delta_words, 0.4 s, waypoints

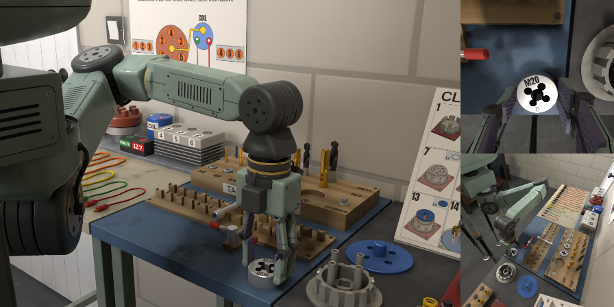R 58 383 658, 0 100 0, 79 0 -61, 54. Base. Camera 416, 0 30 95, 100 -1 0

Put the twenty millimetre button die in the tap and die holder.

R right 2 up 39 away 4 tipaway 0 close 11 B500500500
